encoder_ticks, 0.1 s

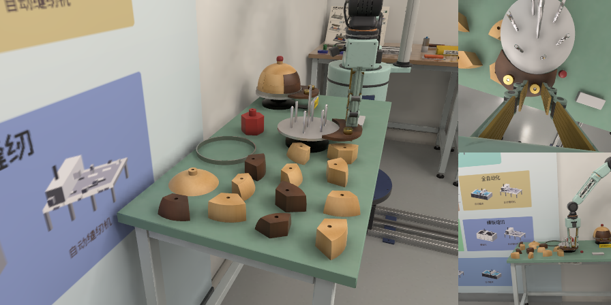R joints 12 36 104 0 40 84, 771 -161 99, 0 0 -100, -99 11 0, 37. Torso joints 41. Base. Camera 1923 -397 512, -90 -12 -43, -12 99 -2
2189,2459,3227,2051,2503,3001,37,41,0,0,2048

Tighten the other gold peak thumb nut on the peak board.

2186,2460,3225,2043,2507,2793,37,41,0,0,2048
